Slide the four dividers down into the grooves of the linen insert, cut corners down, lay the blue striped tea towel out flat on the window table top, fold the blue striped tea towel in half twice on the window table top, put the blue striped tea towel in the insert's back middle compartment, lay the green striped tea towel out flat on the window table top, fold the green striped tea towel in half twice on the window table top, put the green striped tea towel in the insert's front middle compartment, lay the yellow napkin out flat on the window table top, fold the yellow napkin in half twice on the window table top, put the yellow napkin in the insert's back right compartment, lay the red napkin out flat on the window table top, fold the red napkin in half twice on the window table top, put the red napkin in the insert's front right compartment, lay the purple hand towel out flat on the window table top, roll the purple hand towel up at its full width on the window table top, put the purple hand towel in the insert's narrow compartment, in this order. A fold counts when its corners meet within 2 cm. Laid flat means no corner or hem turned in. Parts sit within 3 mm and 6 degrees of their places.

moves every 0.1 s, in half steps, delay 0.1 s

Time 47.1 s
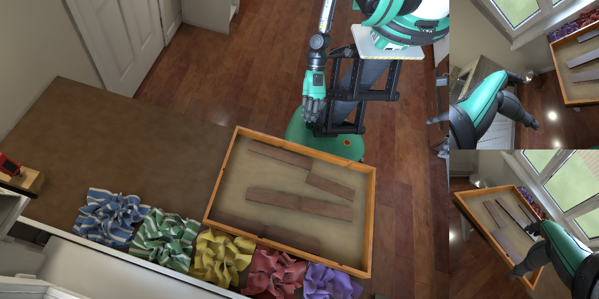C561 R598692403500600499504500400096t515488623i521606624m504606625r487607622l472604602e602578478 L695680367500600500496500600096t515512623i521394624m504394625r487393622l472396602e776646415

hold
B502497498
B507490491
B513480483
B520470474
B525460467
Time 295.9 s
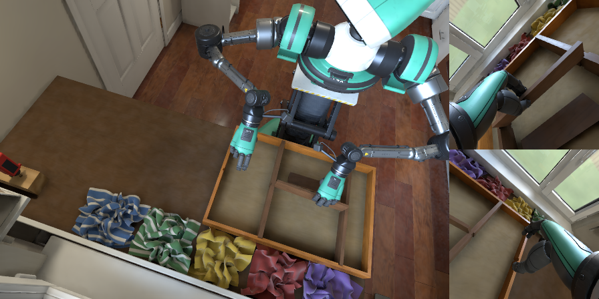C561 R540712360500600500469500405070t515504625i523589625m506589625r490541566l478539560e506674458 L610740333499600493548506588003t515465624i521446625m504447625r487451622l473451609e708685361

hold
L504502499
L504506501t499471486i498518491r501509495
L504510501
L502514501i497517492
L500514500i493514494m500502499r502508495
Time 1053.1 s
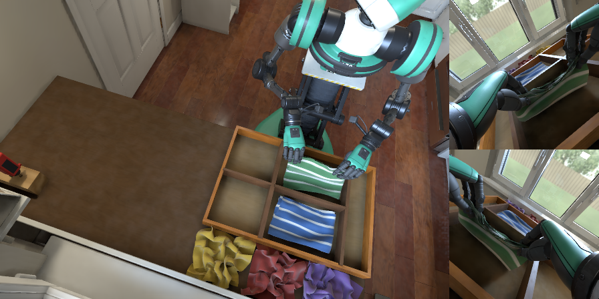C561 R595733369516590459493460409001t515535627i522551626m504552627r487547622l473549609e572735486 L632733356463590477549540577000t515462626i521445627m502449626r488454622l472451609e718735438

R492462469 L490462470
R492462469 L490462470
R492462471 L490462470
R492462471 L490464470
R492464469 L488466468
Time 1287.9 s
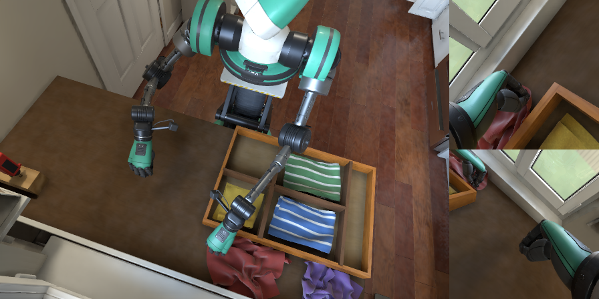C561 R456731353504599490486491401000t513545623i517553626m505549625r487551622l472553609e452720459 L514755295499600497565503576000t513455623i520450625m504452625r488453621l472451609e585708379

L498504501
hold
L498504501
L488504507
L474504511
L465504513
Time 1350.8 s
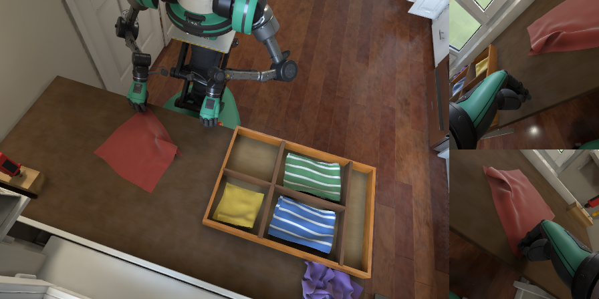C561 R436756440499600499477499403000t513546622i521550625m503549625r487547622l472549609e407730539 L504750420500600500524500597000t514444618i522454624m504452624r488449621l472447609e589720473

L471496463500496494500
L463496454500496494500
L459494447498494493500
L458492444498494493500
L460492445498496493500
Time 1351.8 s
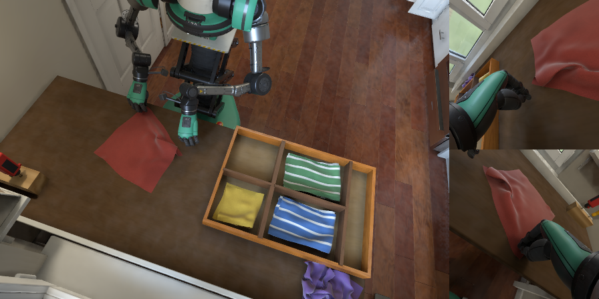C561 R436756440499600499477499403000t513546622i521550625m503549625r487547622l472549609e407730539 L485748394512599499516499599000t514444618i522454624m504452624r488449621l472447609e559723455

L472512461
L479510471498500501500
L487508482
L494506490
hold
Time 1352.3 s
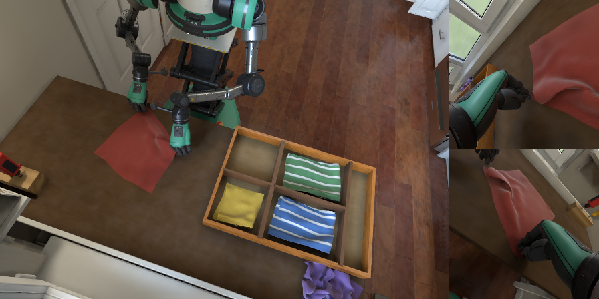C561 R436756440499600499477499403000t513546622i521550625m503549625r487547622l472549609e407730539 L479750386513599498515500599000t514444618i522454624m504452624r488449621l472447609e551720451

hold
hold
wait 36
L498508499
L496516499
L496520499
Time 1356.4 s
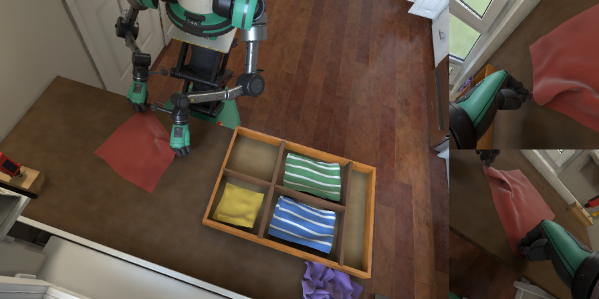C561 R436756440499600499477499403000t513546622i521550625m503549625r487547622l472549609e407730539 L479751386512599498515500599000t514444618i522454624m504452624r488449621l472447609e551721451

L498520501
L498514501
Li497514494m501509497r500504500l500504500
hold
hold
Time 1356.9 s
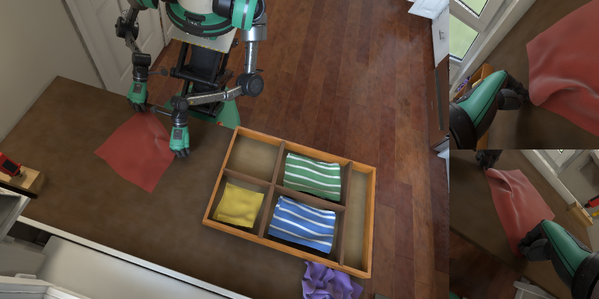C561 R436756440499600499477499403000t513546622i521550625m503549625r487547622l472549609e407730539 L478755386512599498515500599000t513444619i522453625m503453625r487451622l472449609e550721452

Lt505487493
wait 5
Lt502512505i500497501m501497500r500496500l500496500
hold
L500502500t505487493i498516493m502508496r500501500l500501500
L500504500
L502504501
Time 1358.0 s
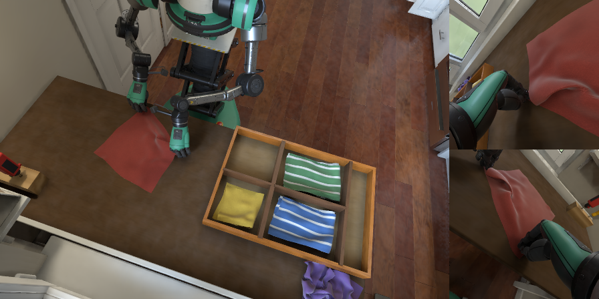C561 R436756440499600499477499403000t513546622i521550625m503549625r487547622l472549609e407730539 L478755386512599498515500599000t513445619i521452625m503452625r488450621l472448609e550721452

L502506501
Lm502507496
L502504501
L505504504
L509504507
L512504510t504487493
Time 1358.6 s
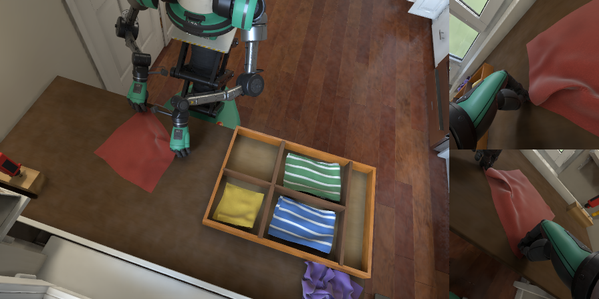C561 R436756440499600499477499403000t513546622i521550625m503549625r487547622l472549609e407730539 L478755386512599498515501599000t514445619i521453624m504453625r488453621l473451609e551722452

L513504512
L515504515
L516504517
L518504518
L518504518
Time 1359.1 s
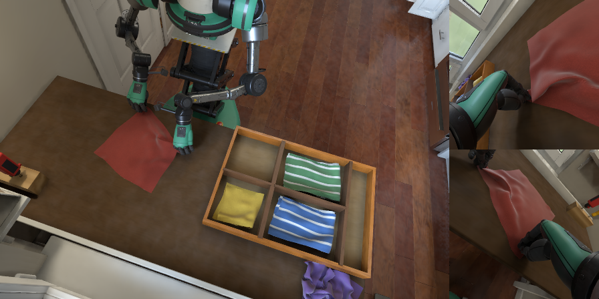C561 R436756440499600499477499403000t513546622i521550625m503549625r487547622l472549609e407730539 L481755389512599497515501599000t514445619i521453624m504453625r488453621l473451609e554723454

L518504516
L516504517
L516504517
L518504518
L518504516
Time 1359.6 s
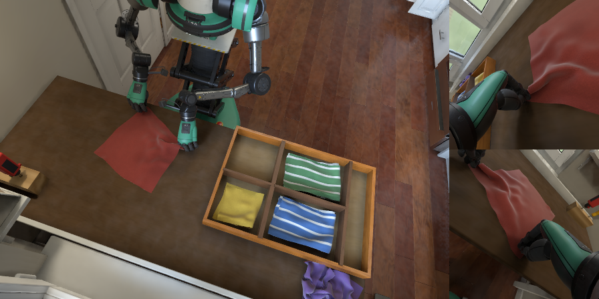C561 R436756440499600499477499403000t513546622i521550625m503549625r487547622l472549609e407730539 L485755393512599497515501599000t514445619i521453624m504453625r488453621l473451609e559724456

L517504515
L515504513
L511502512
L508504509
L507504506
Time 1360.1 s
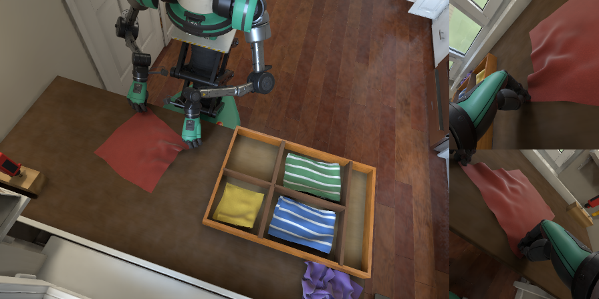C561 R436756440499600499477499403000t513546622i521550625m503549625r487547622l472549609e407730539 L489755397512599497515501599000t514445619i521453624m504453625r488453621l473451609e563724458

hold
hold
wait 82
L505504504
R502504501500498500500 L508504509
R502504501500496500500 L511504513
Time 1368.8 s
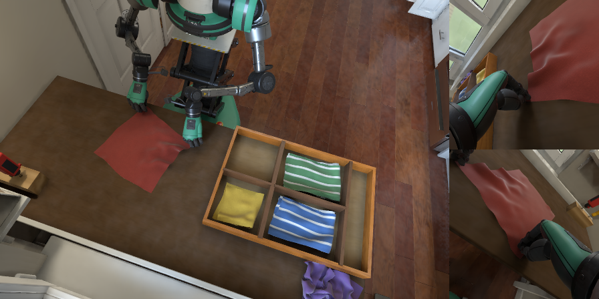C561 R436756440499600499477499403000t513546622i521550625m503549625r487547622l472549609e407730539 L490755397512599498515501599000t514445619i521453624m504453625r488453621l473451609e564725459

L512504516
R502504501502496499500 L515504519
R504504501502496499500 L517504519
R504504501502496501500 L517502519
R504504501500496500500 L517502519
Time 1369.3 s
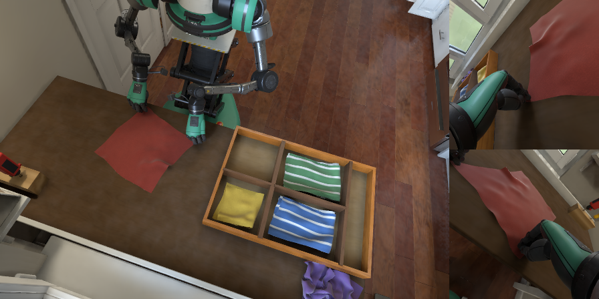C561 R436756440500600499480499402000t513546622i521550625m503549625r487547622l472549609e406729539 L493755401512599497515501599000t514445619i521453624m504453625r488453621l473451609e568725461

R504504501500494500500 L517504519
R504504501 L515502521
R504504501502496499500 L515502521
R504504501502496499500 L515504521502498501500
R504504501500494500500 L515502521
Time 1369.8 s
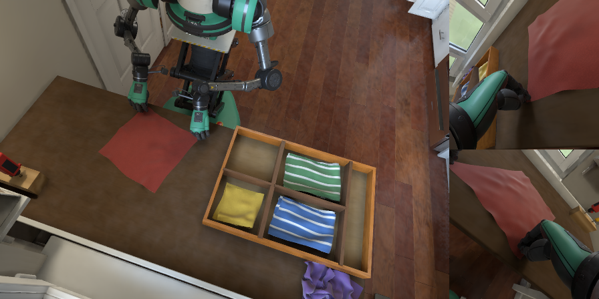C561 R437756440500600500484500401000t513546622i521550625m503549625r487547622l472549609e406729539 L497755407512599497515501599000t514445619i521453624m504453625r488453621l473451609e573725464

L512502522
R504504501500496500500 L512504522
R504504501502496501500 L512504522501498498500
R503504503502494501500 L512502522
R503504503 L512502524
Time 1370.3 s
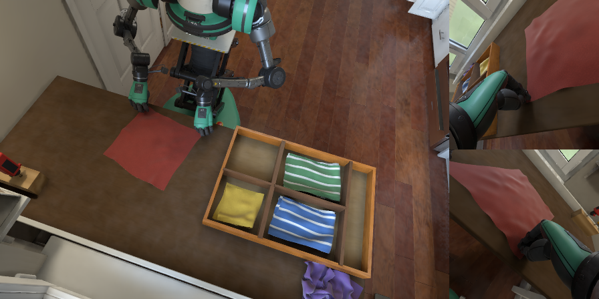C561 R437756440499600499488499401000t513546622i521550625m503549625r487547622l472549609e405728539 L501755412512599498514500599000t514445619i521453624m504453625r488453621l473451609e577725468

R503504503501496498500 L512504524500498500500
R505504504501494498500 L512504522
L510502524
R503504503500496500500 L510502522
R503504503500496500500 L509504519501498498500
